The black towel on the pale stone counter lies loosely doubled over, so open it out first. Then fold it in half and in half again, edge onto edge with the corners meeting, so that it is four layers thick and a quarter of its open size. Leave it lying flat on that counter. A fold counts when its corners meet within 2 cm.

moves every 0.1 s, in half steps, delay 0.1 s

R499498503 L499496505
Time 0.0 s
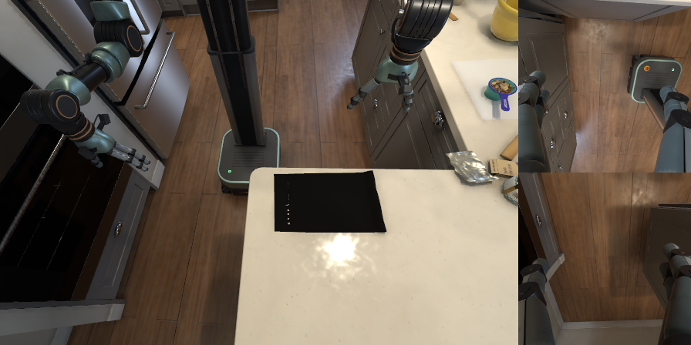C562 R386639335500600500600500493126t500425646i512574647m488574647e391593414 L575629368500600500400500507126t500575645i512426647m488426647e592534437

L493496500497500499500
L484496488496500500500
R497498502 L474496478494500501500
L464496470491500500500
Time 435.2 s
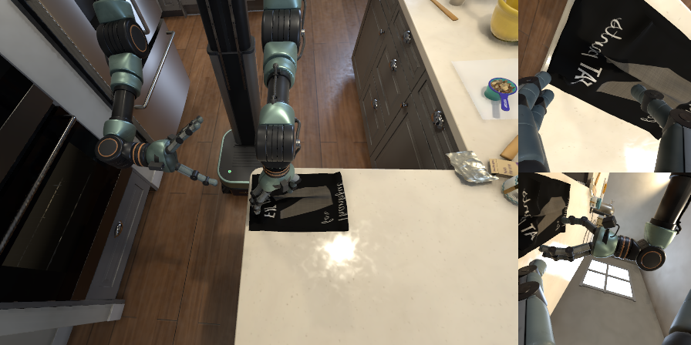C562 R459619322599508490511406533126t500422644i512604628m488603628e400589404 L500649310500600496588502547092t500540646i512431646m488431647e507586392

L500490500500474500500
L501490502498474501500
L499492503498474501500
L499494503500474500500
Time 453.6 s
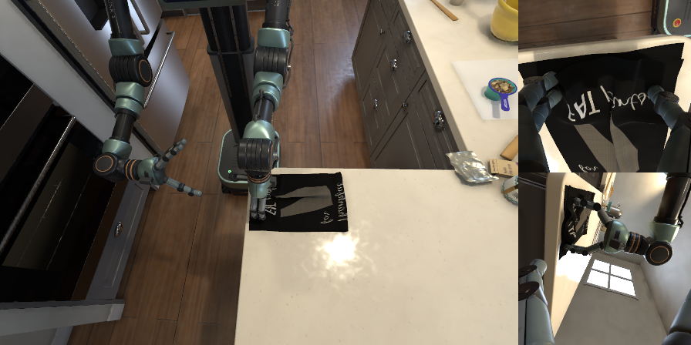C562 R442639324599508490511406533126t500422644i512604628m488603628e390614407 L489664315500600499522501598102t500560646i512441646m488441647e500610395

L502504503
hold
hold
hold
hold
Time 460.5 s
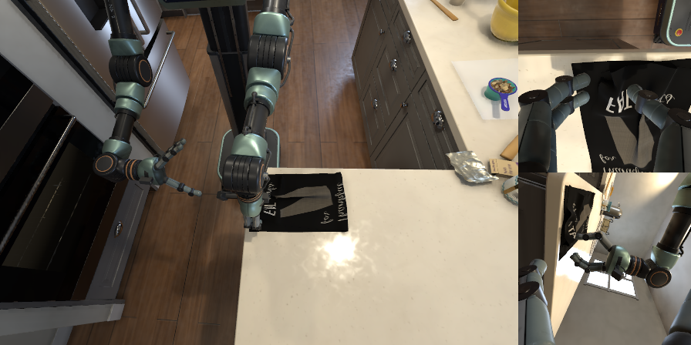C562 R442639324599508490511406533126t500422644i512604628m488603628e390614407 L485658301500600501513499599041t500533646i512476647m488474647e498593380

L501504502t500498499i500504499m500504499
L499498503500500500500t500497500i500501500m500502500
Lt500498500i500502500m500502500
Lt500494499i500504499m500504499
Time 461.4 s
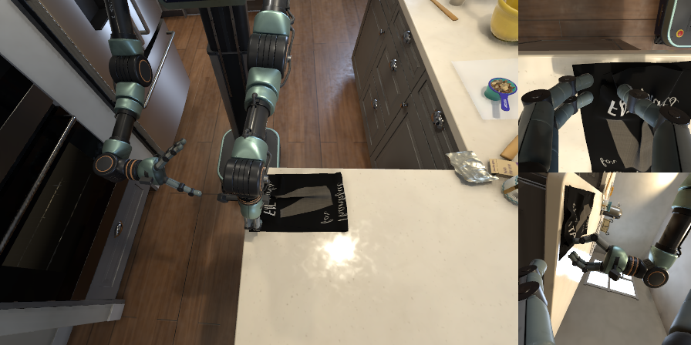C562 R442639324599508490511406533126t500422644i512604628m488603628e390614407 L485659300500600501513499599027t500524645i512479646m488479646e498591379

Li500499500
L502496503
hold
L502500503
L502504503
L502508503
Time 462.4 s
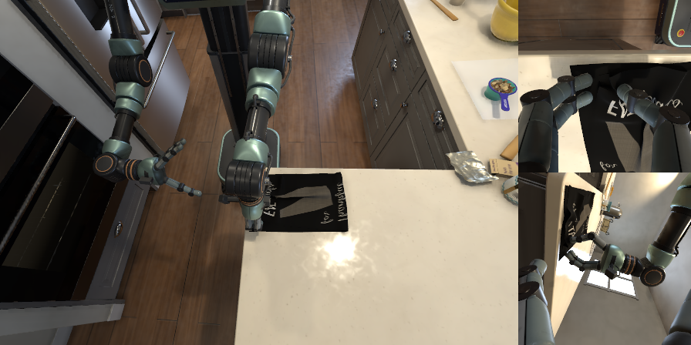C562 R442639324599508490511406533126t500422644i512604628m488603628e390614407 L485661300500600501513499599028t500523645i512478646m488478646e499591378

hold
hold
hold
L502494503500504500500
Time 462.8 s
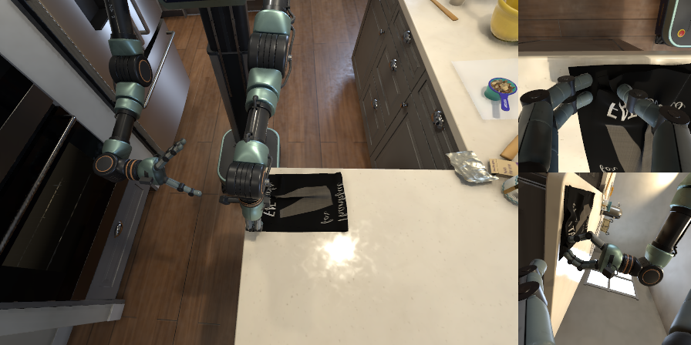C562 R442639324599508490511406533126t500422644i512604628m488603628e390614407 L485662300500600501513499599028t500523645i512478646m488478646e499591378

L502488503500508500500
L503486505500508500500
L504488507500508500500
hold
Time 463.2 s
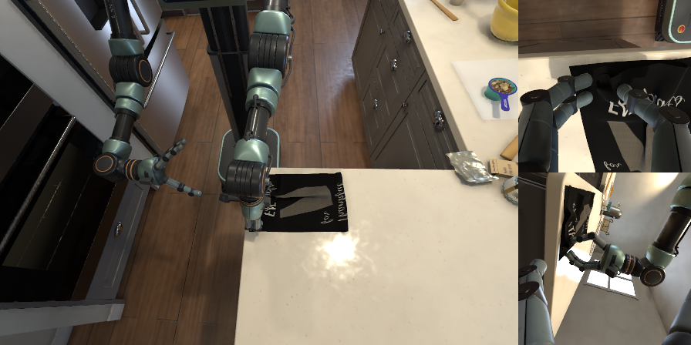C562 R442640324599508490511406533126t500422644i512604628m488603628e390614407 L485661300500600501518499598028t500523645i512478646m488478646e499591378

L503496505500502500500
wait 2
Lt500497500i500504500m500504500
L501498506500502500500t500496500m500505500
L503498510t500496500i500504500
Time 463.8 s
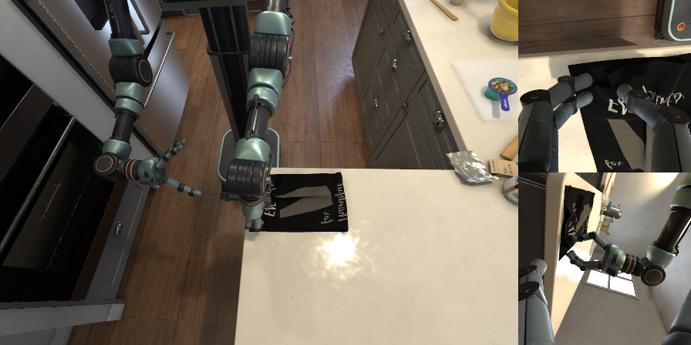C562 R442640324599508490511406533126t500422644i512604628m488603628e390614407 L486660300500600501519499598027t500523645i512479646m488479646e499592379

L506498510500502500500t500496500i500505500m500505500
L506500510t500496500
L504500511500502500500t500498500i500501500m500502500
L503500510500504500500t500495499i500504499m500504499
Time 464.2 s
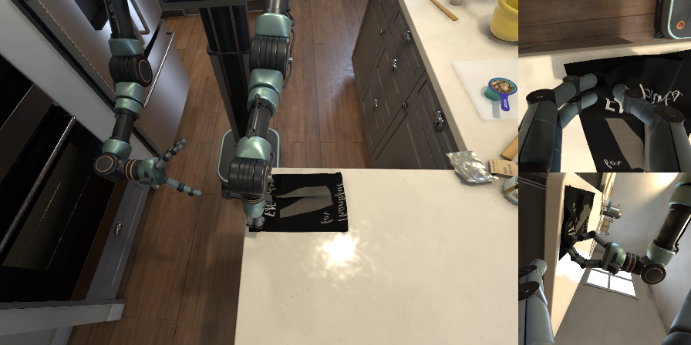C562 R442639324599508490511406533126t500422644i512604628m488603628e390614407 L487661302500600501521499598016t500518645i512484646m488485646e499594380

L504498507t500499500i500501500m500501500
Lt500497499i500503499m500503499
Lt500501501i500500501m500499501
L500498504
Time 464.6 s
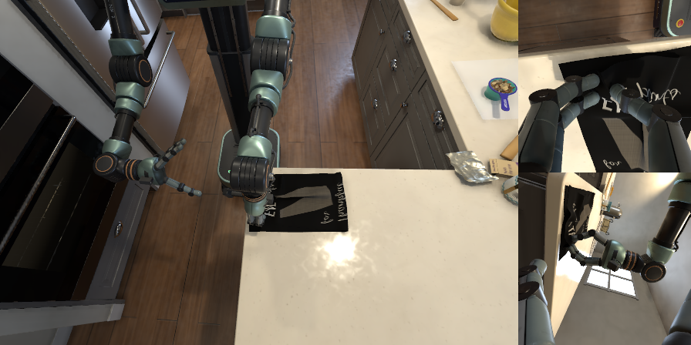C562 R442639324599508490511406533126t500422644i512604628m488603628e390614407 L487661303500600501523499597011t500515645i512486646m488487646e500596381

hold
Lm500499500
L500500504
L500502504
L502504503
L501504502
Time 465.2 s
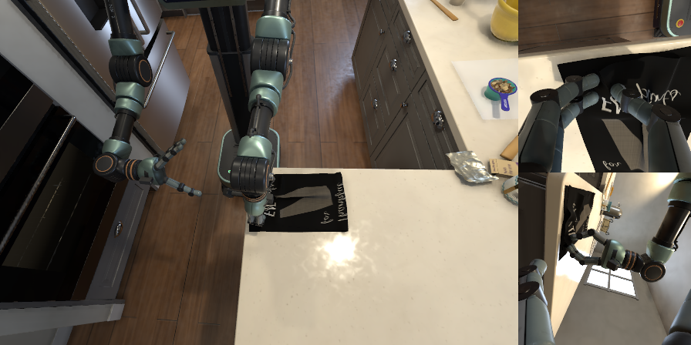C562 R442639324599508490511406533126t500422644i512604628m488603628e390614407 L487662303500600501523499597013t500516646i512486647m488486647e500596382

L501504502
L500504504
L500504504
L500504504
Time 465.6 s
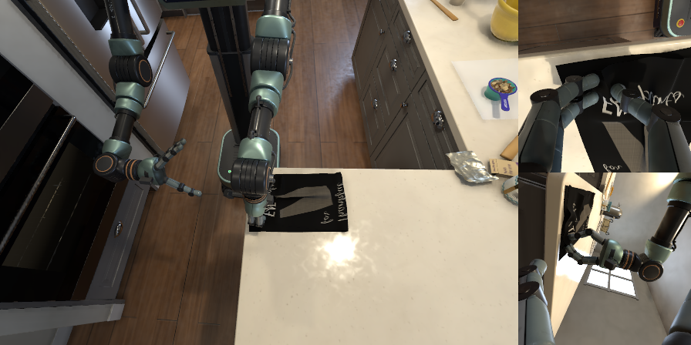C562 R442639324599508490511406533126t500422644i512604628m488603628e390614407 L487663303500600501523499597013t500516646i512486647m488485647e500596381

L502504503
L502506503
L500498504i500499500
hold
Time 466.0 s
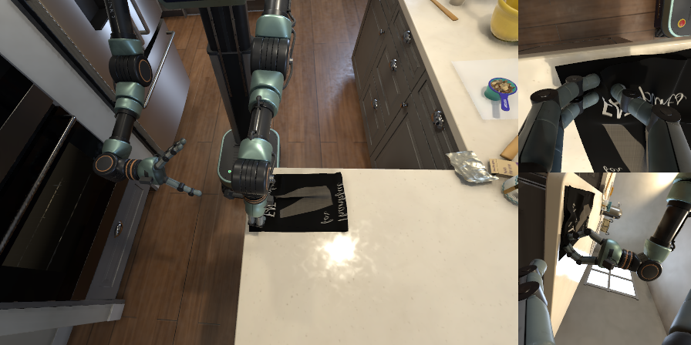C562 R442639324599508490511406533126t500422644i512604628m488603628e390614407 L487664303500600501523499597013t500516646i512487646m488486646e500595381

hold
Li500499500
hold
Li500498500
hold
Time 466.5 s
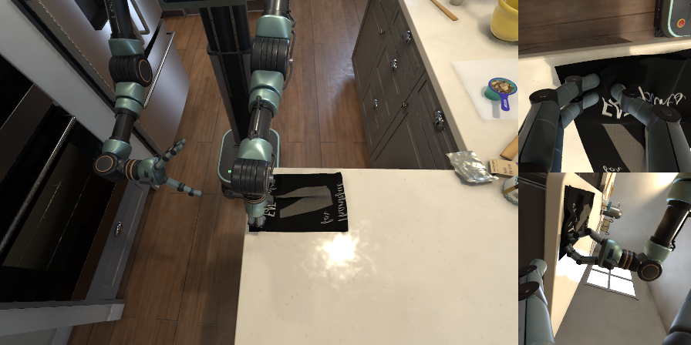C562 R442639324599508490511406533126t500422644i512604628m488603628e390614407 L487664303500600501523499597013t500516646i512485646m488486647e500595381

hold
L502500503
Li500499501
L502502503
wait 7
Li500497499m500497499
Lt500499500i500497500
hold
Li500495501m500496501
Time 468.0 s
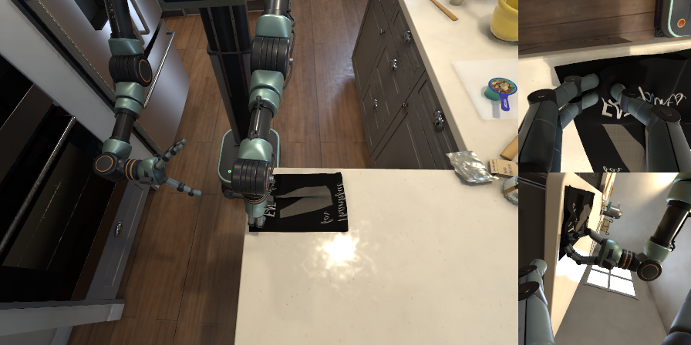C562 R442639324599508490511406533126t500422644i512604628m488603628e390614407 L487664303500600501523499597014t500515645i512485646m488484645e500595381

L502502503m500495501
hold
Li500495501m500496501
Lt500501500m500495501
Li500495501
Li500495501
Lm500495501
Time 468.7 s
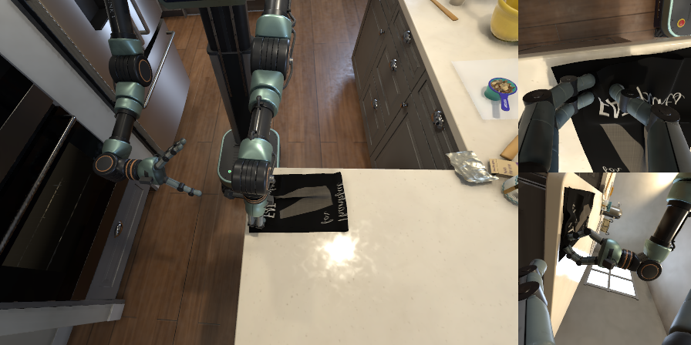C562 R442639324599508490511406533126t500422644i512604628m488603628e390614407 L487664303500600501523499597017t500514645i512481646m488480646e500595381

Li500495501
Li500495501
L500502504i500495501m500495501
Li500495501
Li500495501
Li500495501m500495500
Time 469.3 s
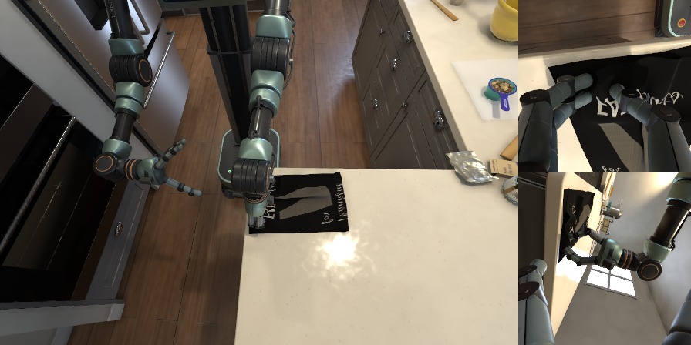C562 R442639324599508490511406533126t500422644i512604628m488603628e390614407 L487664303500600501522499597020t500515645i512478646m488477646e500596381

hold
Li500495500m500495500
Li500495501
Li500495501
Li500494501m500497501
hold
Li500494501
Li500494501
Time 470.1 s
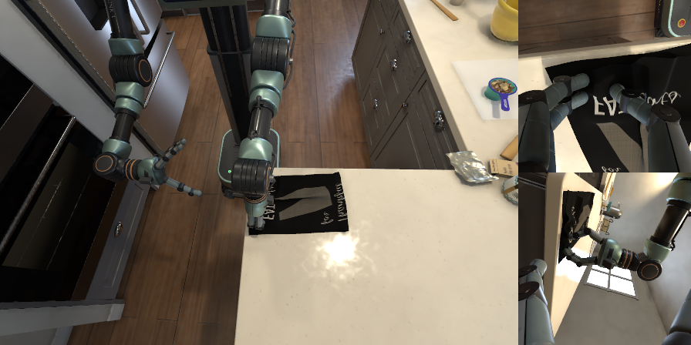C562 R442639324599508490511406533126t500422644i512604628m488603628e390614407 L487664303500600501523499597024t500515645i512474646m488473646e500596381

Li500494501
hold
Li500494501
L501498502500500500500
L501496502
L500492504i500495500
L500486504i500495500
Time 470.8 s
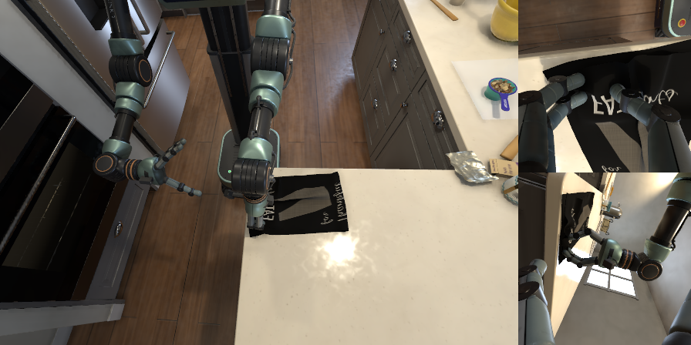C562 R442639324599508490511406533126t500422644i512604628m488603628e390614407 L487664303500600501523499597028t500515645i512469646m488471647e500596381

L500480504
L500476504
L500476504
L502502503
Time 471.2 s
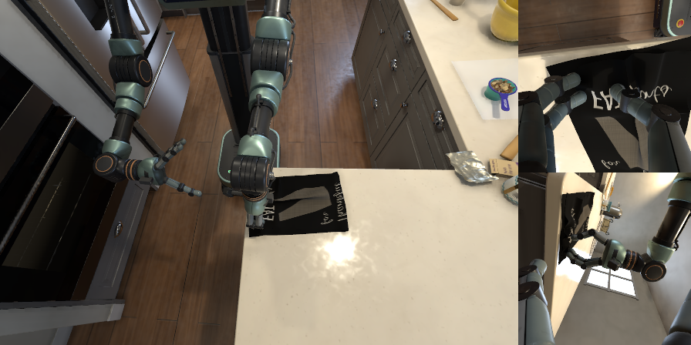C562 R442639324599508490511406533126t500422644i512604628m488603628e390614407 L487660303500600501522499597030t500515645i512465646m488471647e500597382

hold
hold
hold
L499496503
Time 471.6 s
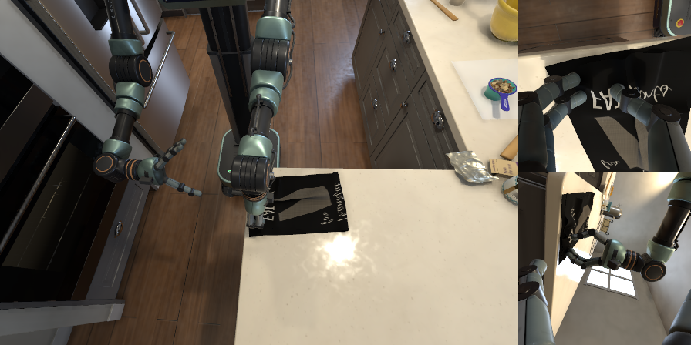C562 R442640324599508490511406533126t500422644i512604628m488603628e390614407 L487661303500600501523499597030t500515645i512464646m488471647e500597382

hold
L499494503
L500492504
L499490503
L499488503
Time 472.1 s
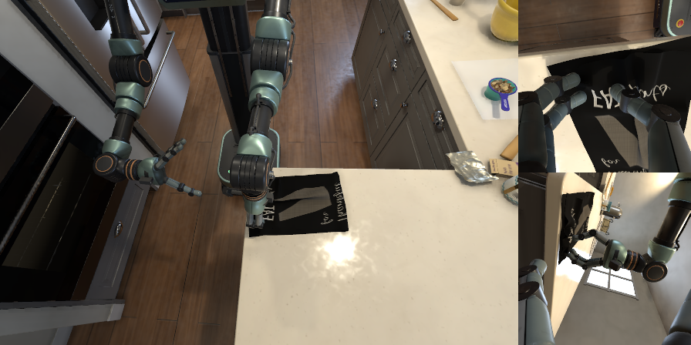C562 R442639324599508490511406533126t500422644i512604628m488603628e390614407 L487660303500600501522499597030t500515645i512464646m488471647e500597382

L500486504
L500486504
L499488503
L499490503
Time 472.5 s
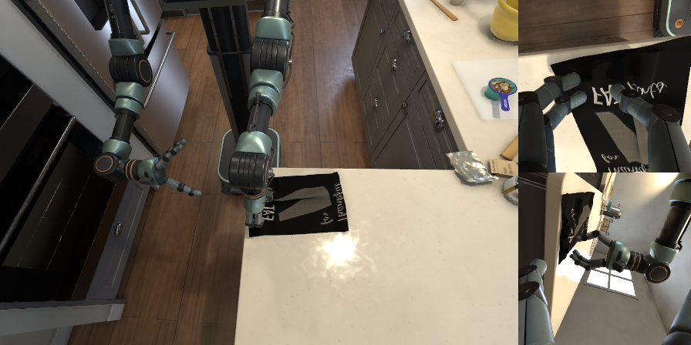C562 R442639324599508490511406533126t500422644i512604628m488603628e390614407 L487658303500600501523499597030t500515645i512464646m488471647e499597382

hold
hold
Lt500503500i500504500m500503500
L502496508t500519500i500503500m500496500
L504494511t500527500i500494500m500488500
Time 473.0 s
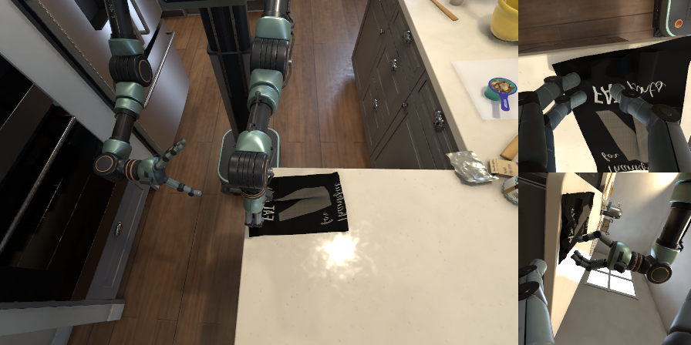C562 R442639324599508490511406533126t500422644i512604628m488603628e390614407 L487657303500600501523499597031t500516645i512465646m488471647e499597382

L503496514t500531500i500484500m500479500
L504498519t500529500i500476500m500474500
L505496520t500520500
L505496520497500499500
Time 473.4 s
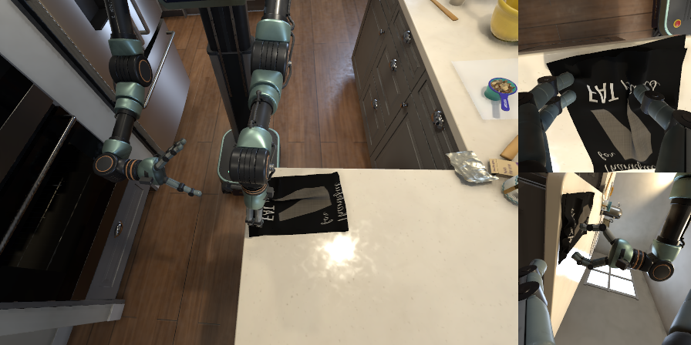C562 R442639324599508490511406533126t500422644i512604628m488603628e390614407 L488656306500600501522499597077t500548646i512453647m488454647e499600385

L505498520
L504500516
L505500513
L504500511
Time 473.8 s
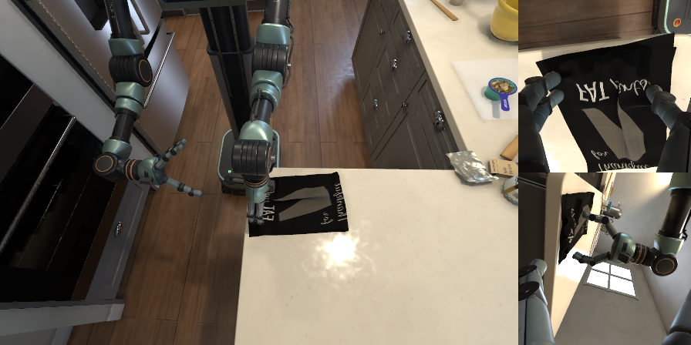C562 R442639324599508490511406533126t500422644i512604628m488603628e390614407 L489656309500600499523501597099t500559646i512442647m488443647e499604389

L501506511
L502512508
L502514508
L502514508
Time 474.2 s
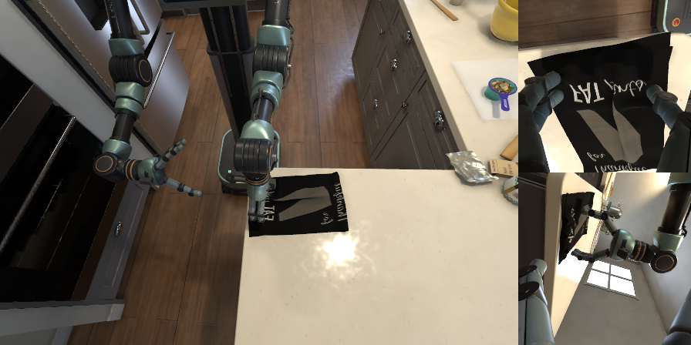C562 R442639324599508490511406533126t500422644i512604628m488603628e390614407 L489658311500600499523500597099t500559646i512442647m488443647e500606390

L501512506
L502510503
hold
hold
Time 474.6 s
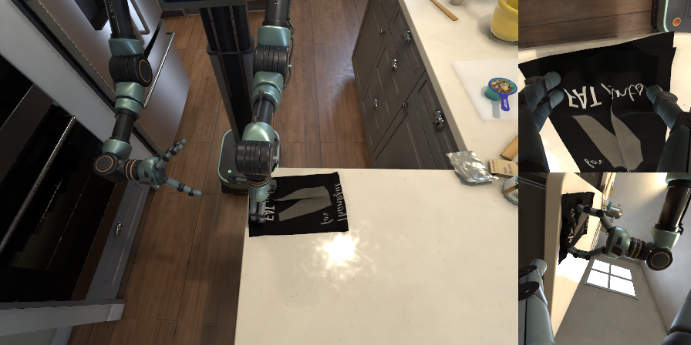C562 R442639324599508490511406533126t500422644i512604628m488603628e390614407 L489661312500600500522500597099t500559646i512442647m488443647e500607391

L499498503
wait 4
L501502502
L501504502
L501504502
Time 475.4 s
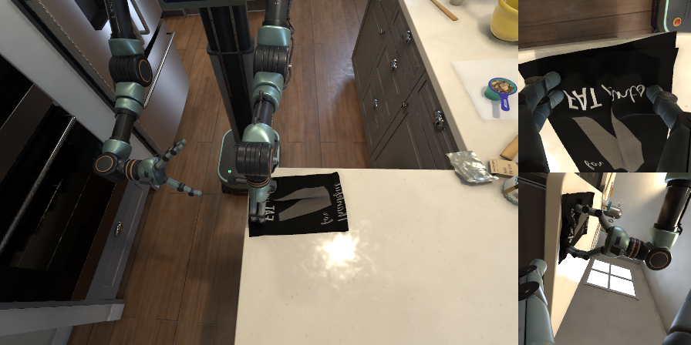C562 R442639324599508490511406533126t500422644i512604628m488603628e390614407 L489662312500600500523500597099t500559646i512442647m488443647e500607391

L499504503
L499504503
L499504503
L501504502
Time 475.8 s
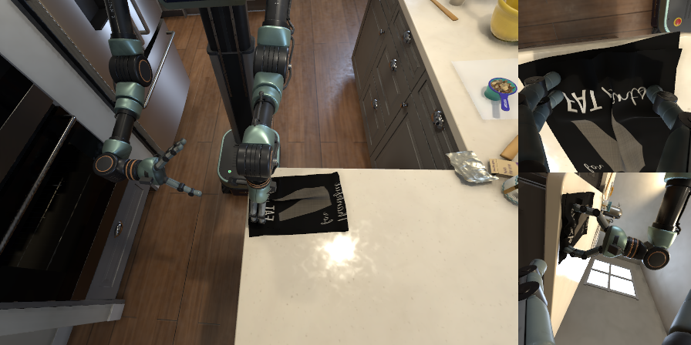C562 R442639324599508490511406533126t500422644i512604628m488603628e390614407 L489664311500600500522500597099t500559646i512442647m488443647e500607391

L502504503
L502506503
L502508503m500499500
L502498503
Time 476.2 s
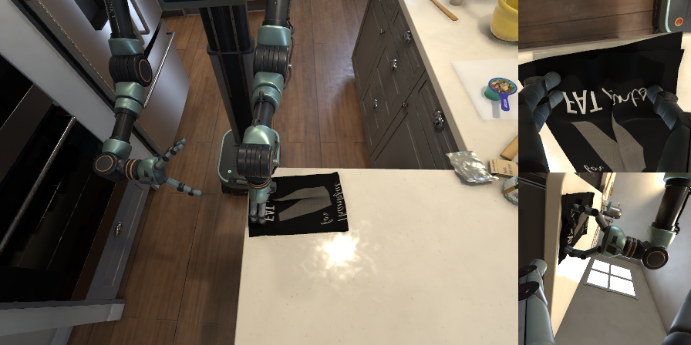C562 R442639324599508490511406533126t500422644i512604628m488603628e390614407 L489664311500600499522501597100t500559646i512442647m488442647e500607391

hold
hold
hold
hold
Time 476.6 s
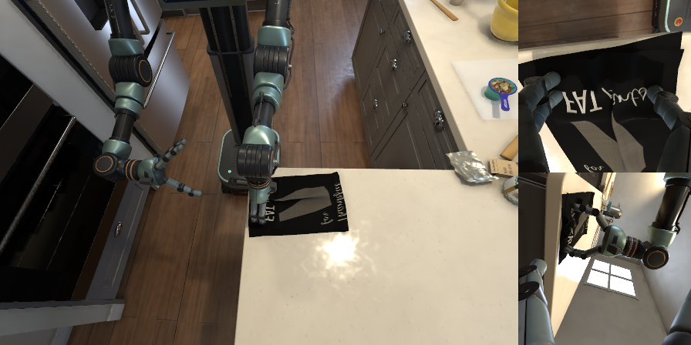C562 R442639324599508490511406533126t500422644i512604628m488603628e390614407 L489664311500600499522501597100t500559646i512442646m488442647e500607391

hold
hold
hold
L501502502t500500499
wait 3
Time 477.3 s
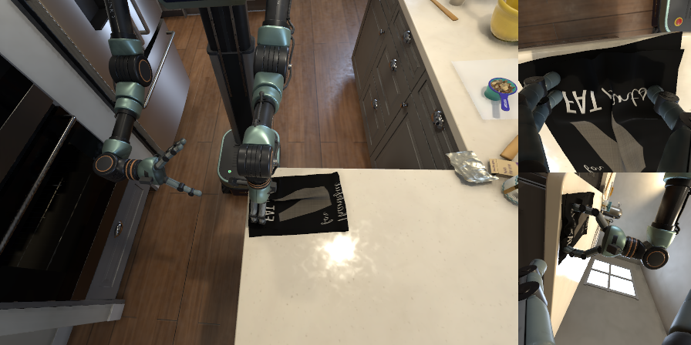C562 R442639324599508490511406533126t500422644i512604628m488603628e390614407 L489664311500600499522501597100t500559645i512442646m488442647e500607391

L502504503m500501499
hold
Lt500500501
hold
Lm500500501
L501504502i500501501
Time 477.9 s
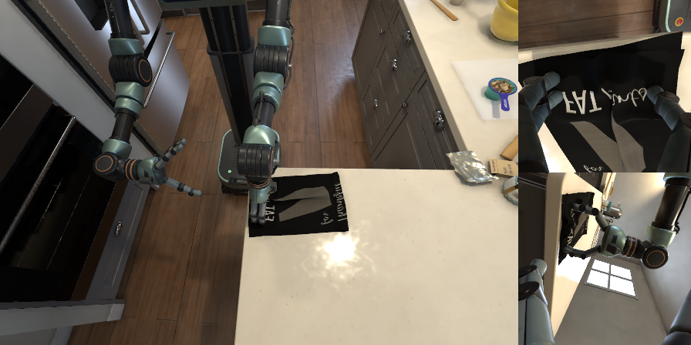C562 R442639324599508490511406533126t500422644i512604628m488603628e390614407 L489664311500600499523501597100t500559645i512442646m488442646e500607391

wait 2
Lt500499500
L502504503
Lm500499500
hold
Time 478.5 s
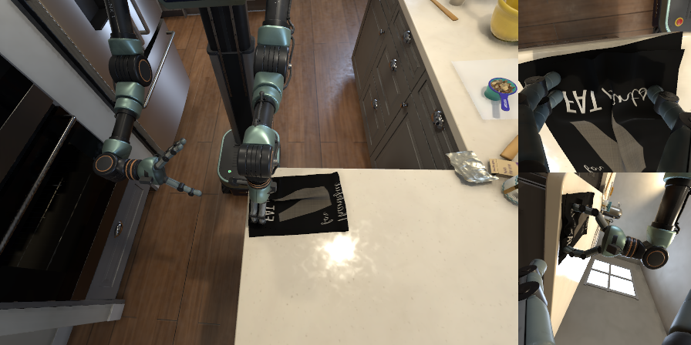C562 R442639324599508490511406533126t500422644i512604628m488603628e390614407 L489664311500600499523501597100t500559645i512442647m488442647e500607391

hold
hold
L502504503500500500500
hold
L502504503500500500500
Lt500499501i500501500
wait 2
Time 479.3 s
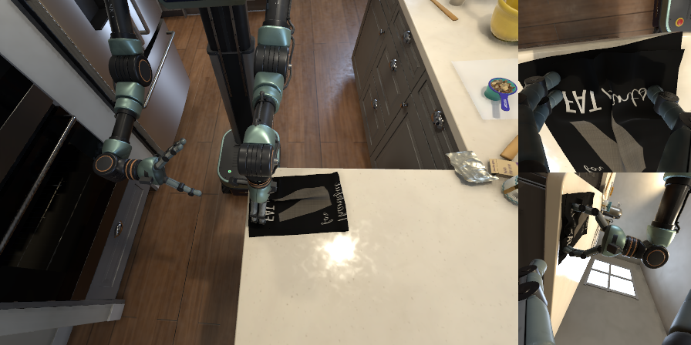C562 R442639324599508490511406533126t500422644i512604628m488603628e390614407 L489664311500600499523501597100t500559646i512442647m488442647e500607392

Li500501499
L501502502
Lt500499500
L502504503
Li500500501
hold
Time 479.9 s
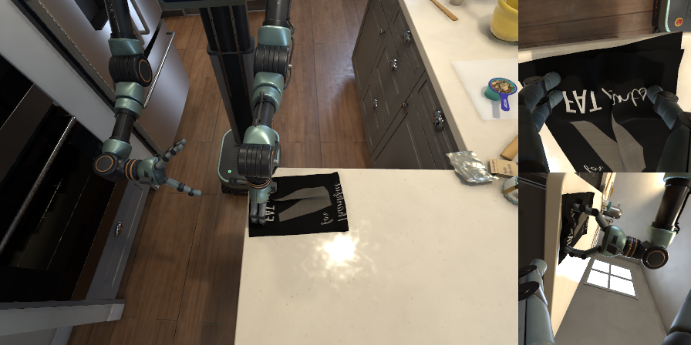C562 R442639324599508490511406533126t500422644i512604628m488603628e390614407 L490664311500600499522501597100t500559646i512442646m488442647e500607391

Li500500501
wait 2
Lm500500499
L501498502
hold
Lm500500501
Lt500500499m500500501
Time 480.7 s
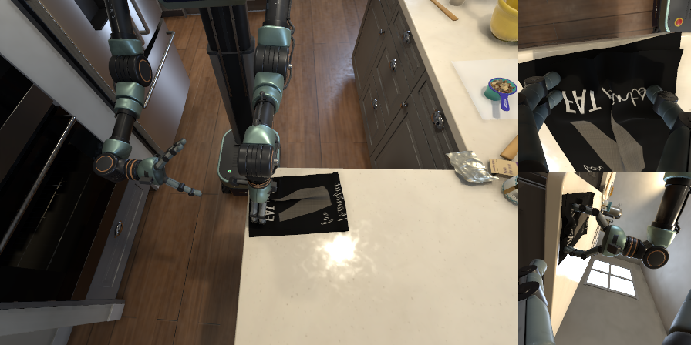C562 R442639324599508490511406533126t500422644i512604628m488603628e390614407 L490664312500600499522501597100t500559646i512442647m488442646e500607392

hold
L501498502
hold
Lt500500501
hold
Lt500508501i500492500m500493500
Lt500512500i500485499m500488500
Lt500515499i500487499
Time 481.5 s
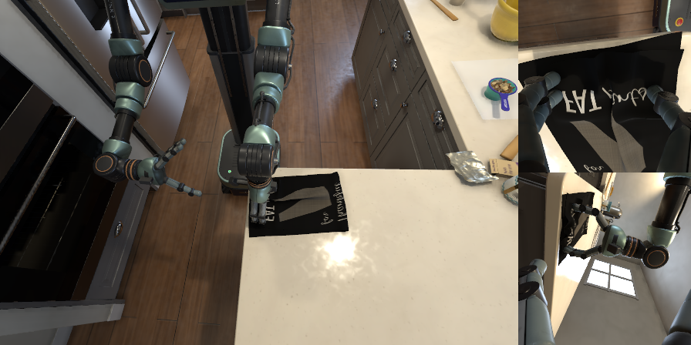C562 R442639324599508490511406533126t500422644i512604628m488603628e390614407 L490664311500600499523501597102t500560646i512441647m488441647e500608392

Lt500513498i500494500
Lt500507498
Lt500502499
Lt500497501i500501500
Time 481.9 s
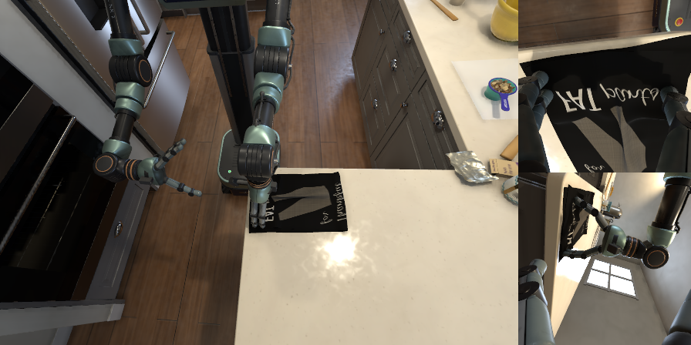C562 R442639324599508490511406533126t500422644i512604628m488603628e390614407 L490664311500600499523501597126t500576644i512429647m488430647e500607392

Lt500496501
hold
Lt500497501
hold
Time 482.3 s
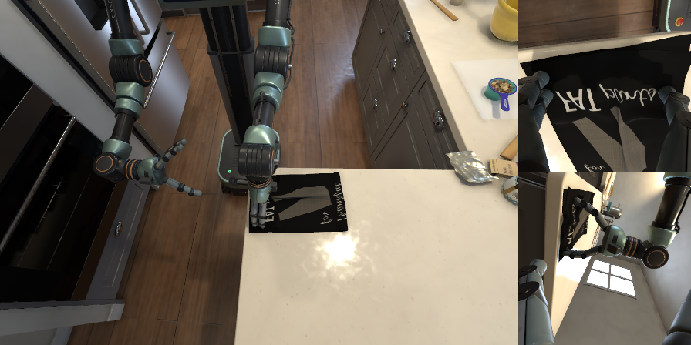C562 R442639324599508490511406533126t500422644i512604628m488603628e390614407 L490664311500600499523501597126t500572645i512429647m488430647e500608392

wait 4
Lt500498501
hold
hold
Lt500499500
hold
hold
hold
L501496502t500495500i500505500m500505500
L501492502
L501482502i500505500
L504476502t500497500i500504500m500503500
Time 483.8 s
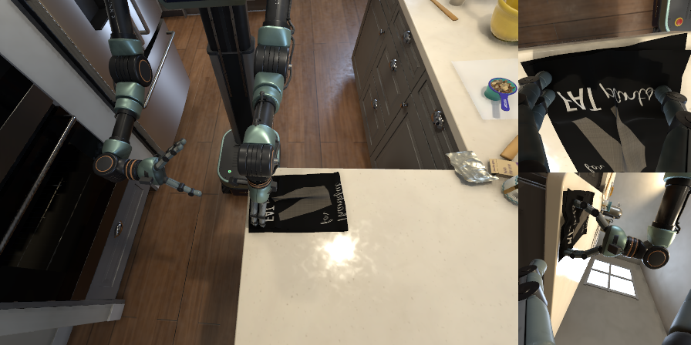C562 R442639324599508490511406533126t500422644i512604628m488603628e390614407 L490663311500600499523501597117t500568646i512433647m488434647e500607392

L506478503498498501500t500501500i500501500m500501500
L512482505500494500500t500495502i500505501m500505501
L519484505500492500500t500499500i500501500m500501500
L528486505499492498500t500496501i500504501m500503501
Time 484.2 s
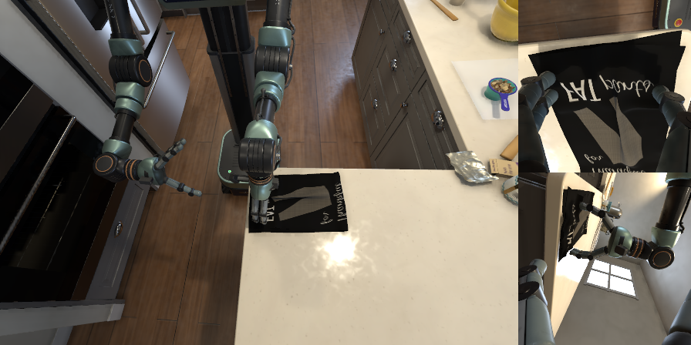C562 R442639324599508490511406533126t500422644i512604628m488603628e390614407 L491659312500600498521502598112t500566646i512437647m488436647e501608392

L532490507500494500500t500490501i500508501m500508501
L534492508500492500500t500499500i500501500m500501500
L533496506500492500500t500495500i500504500m500504500
L532498503500494500500t500506498i500494499m500495499
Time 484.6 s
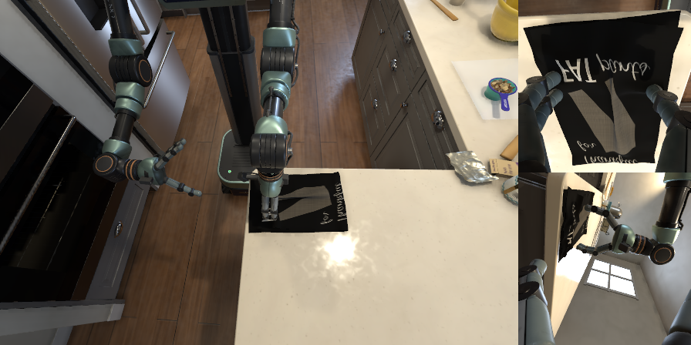C562 R442639324599508490511406533126t500422644i512604628m488603628e390614407 L497657312500600498516502599100t500559647i512442648m488441648e505609393

L532498503500494500500i500495499
L532500503500494500500
L533500502500494500500
L533498502500494500500
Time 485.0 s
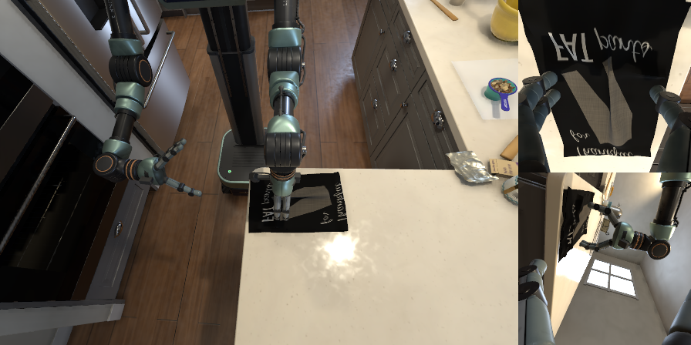C562 R442639324599508490511406533126t500422644i512604628m488603628e390614407 L505657312500600498510502600108t500563646i512438647m488438647e510610393

L532498504500494500500
L528500505500496500500
L524502502500496500500
L520504502500494500500
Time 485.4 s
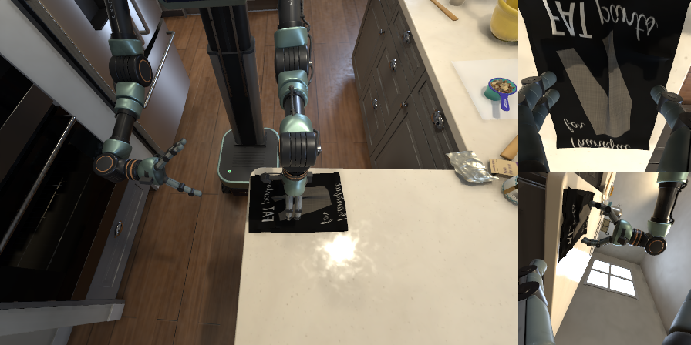C562 R442639324599508490511406533126t500422644i512604628m488603628e390614407 L512657313500600498506502600109t500564645i512437647m488438647e515610393

L515510503
L509516504
L506518503
L504514502
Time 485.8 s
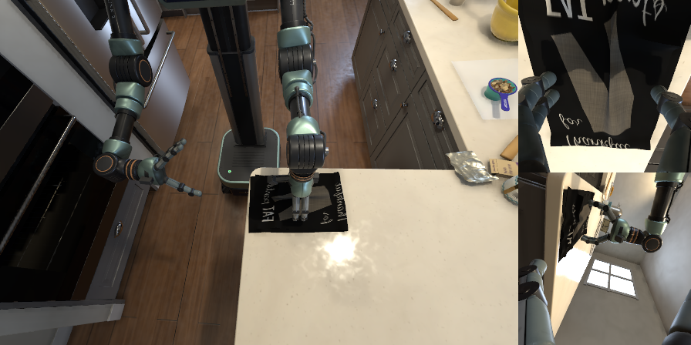C562 R442639324599508490511406533126t500422644i512604628m488603628e390614407 L515660313500600499503501600109t500564645i512437647m488438647e517610393

L502508503
hold
hold
hold
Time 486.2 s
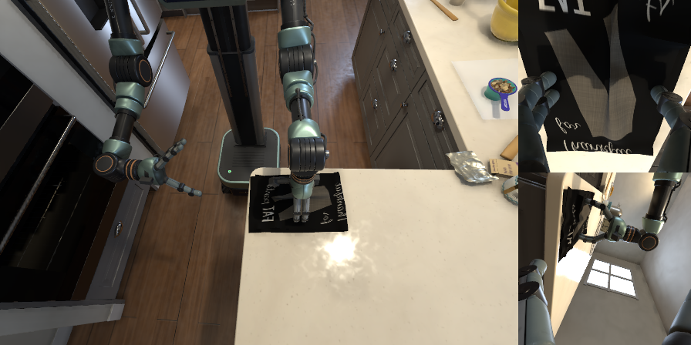C562 R442639324599508490511406533126t500422644i512604628m488603628e390614407 L516662313500600499503501600109t500564645i512437647m488438647e517610393

hold
hold
L498496501
hold
L499496503
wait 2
L499498503
L499500503
L499504503
L499504503
